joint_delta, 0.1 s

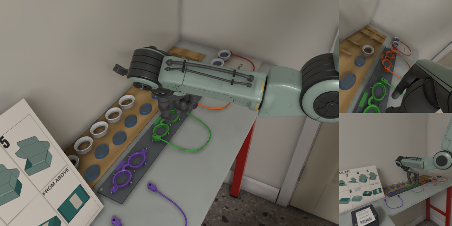R joints -13 11 82 -37 -105 109, 534 -26 816, 5 -3 -100, -20 -98 2, 9, tips 20 36 149, 21 76 151, 8 53 89, -14 48 80. Torso joints 736. Base. Camera 218 587 1428, 36 -66 -66, -88 -47 0

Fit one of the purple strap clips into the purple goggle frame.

R437510485513473555499t500499500i500500500m500500500r500500500 B500500500
